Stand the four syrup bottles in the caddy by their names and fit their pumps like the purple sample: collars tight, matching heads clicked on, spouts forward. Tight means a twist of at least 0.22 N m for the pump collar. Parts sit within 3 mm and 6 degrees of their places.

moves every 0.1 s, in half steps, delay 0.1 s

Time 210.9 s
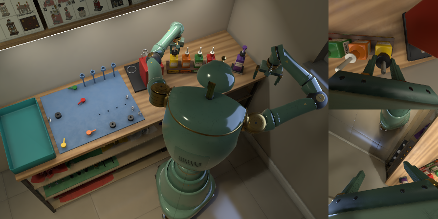C557 R652818514501600500406501533110e691780456 L530871615499600499405500532037e496822552

L500500498500606500500
L500500498500608500500
L500500500500608500500
L500500500500608500500
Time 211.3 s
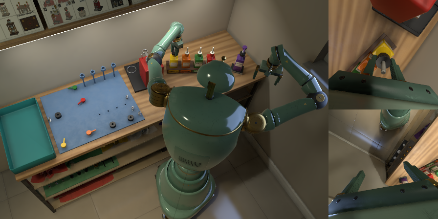C557 R652818514501600500406501533110e691780456 L530871615499600500459500591037e497823551

L500500500500608500500
L500500500500608500500
L500500500500608500500
L500500500500608500500
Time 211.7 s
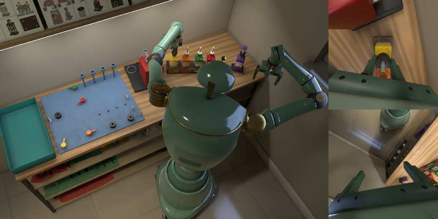C557 R652818514501600500406501533110e691780456 L530871615499600499540501591037e498824551

L500500500500608500500
L500500500500608498500
L500500500500608498500
L500500500502608500500
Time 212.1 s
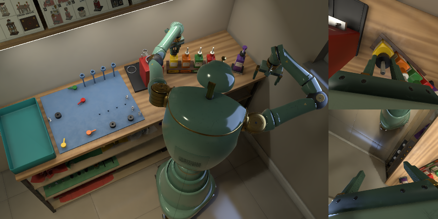C557 R652818514501600500406501533110e691780456 L530871615499600499595501532037e499825551

L500500498502608500500
L500500500500608498500
L500500500500604498500
L500500500500592500500
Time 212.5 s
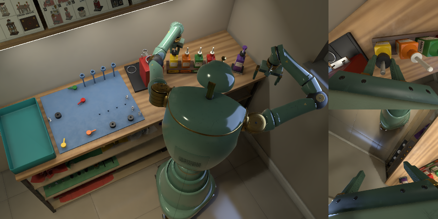C557 R652818514501600500406501533110e691780456 L530871615500600500588500452037e499826551

L500500500500570500514
L500500500500512500512
L500500498500452500500
L500498498500414500500
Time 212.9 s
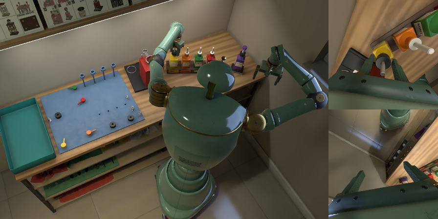C557 R652818514501600500406501533110e691780456 L531871615499600499586500450049e500826551

L498498498500394500500e492494500
L498498500502386500500
L500500500500386500500
L500500498500388500500
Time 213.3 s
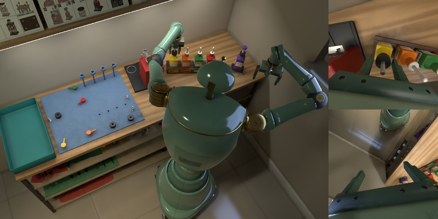C557 R652818514501600500406501533110e691780456 L531871615500600500594501533049e498825551

L500498498500386500500
L500498500500386500500
L500498500500386500500
L500498498500386500500
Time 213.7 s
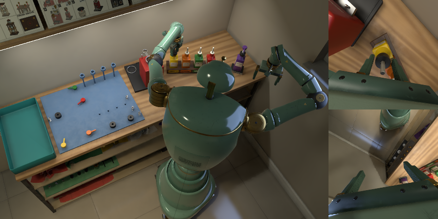C557 R652818514501600500406501533110e691780456 L531871615499600500545500589049e498824551

L498498498500388500500
L498498500500386500500
L500500500500386500500
L500500498500386500500
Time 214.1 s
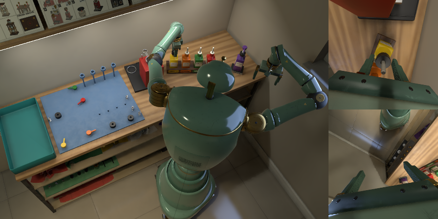C557 R652818514501600500406501533110e691780456 L531871615499600500450500587049e498824551

L498500498500388500500e493490503
L498498500500386500500
L500498500500386500500
L500500498500386498500
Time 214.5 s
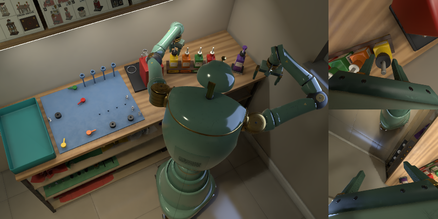C557 R652818514501600500406501533110e691780456 L531871615499600500401499517049e497822552

L500500498500388498500
L498498498500388500500
L500498500500388500500
L500498500500388500500
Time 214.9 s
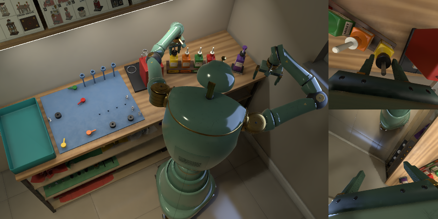C557 R652818514501600500406501533110e691780456 L531871615499600500423499436049e496821552

L500498498500388500500
L498498498500404500500
L498500500500426498500
L500500500500458498500
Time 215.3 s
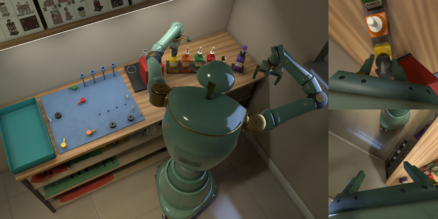C557 R652818514501600500406501533110e691780456 L530871615500600500479500402049e495820552

hold
hold
L500498498500500500500
hold
hold
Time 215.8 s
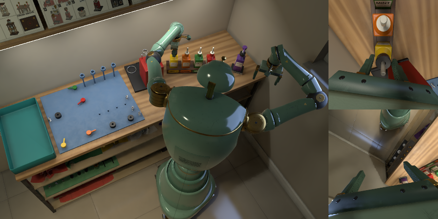C557 R652818514501600500406501533110e691780456 L531871615500600500481500402049e495820552

L500500500500532500482
L500500500500566500500
L500498498500588500500
L498498500500606500500
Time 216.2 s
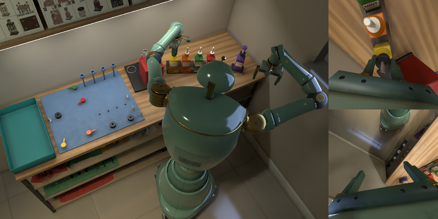C557 R652818514501600500406501533110e691780456 L531871615500600499442499419038e496820552

L498500500500612500500
L500500500500614500493
L500498500502614500500
L500500500502612500500
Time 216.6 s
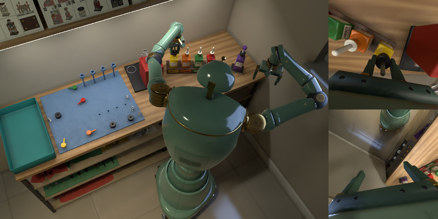C557 R652818514501600500406501533110e691780456 L530871615499600500400499503038e497822552

L500500500500612500500
L500500498500614500500
L500500498500614500500
L500500500500612500504
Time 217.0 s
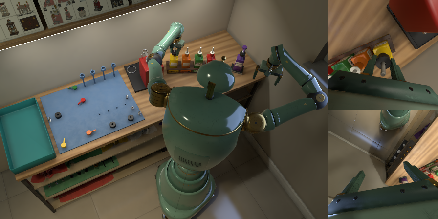C557 R652818514501600500406501533110e691780456 L530872615499600499438500579038e497823551

L500500500500612500500
L500500500500612500500
L500500500500612500500
L500500500502614498500e492500500
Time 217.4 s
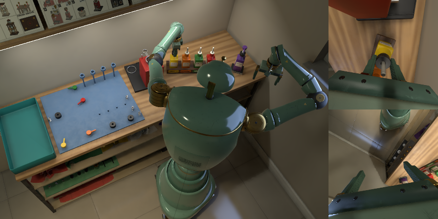C557 R652818514501600500406501533110e691780456 L530872615499600499520501598038e499824551

L500498498502614498500
L500498500500614500500
L500500500500612500500
L500498500500612498500
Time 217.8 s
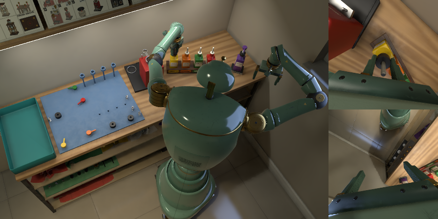C557 R652818514501600500406501533110e691780456 L530872615499600499588501547038e498824551

L500498500500614498500
L500500500502614498500
L500500498502614498500
L500498498500610500500
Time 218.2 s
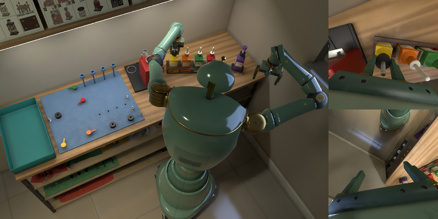C557 R652818514501600500406501533110e691780456 L530872615500600500596500472038e498826551

L500498500500594500500
L500498500500570500514
L500498498500512500511
L500500498500452500500
